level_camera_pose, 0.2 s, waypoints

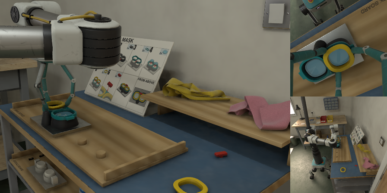R -304 306 950, 0 100 0, 33 0 94, 67, tips 0 -39 199, 35 20 199, -35 20 199. Base. Camera 380, 0 28 96, 100 -1 0
R424576487500600500533500594067t500500500i500500500m500500500 B500500500

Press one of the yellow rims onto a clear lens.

R424577487500600500533500594070t500499500i501501500m498501500
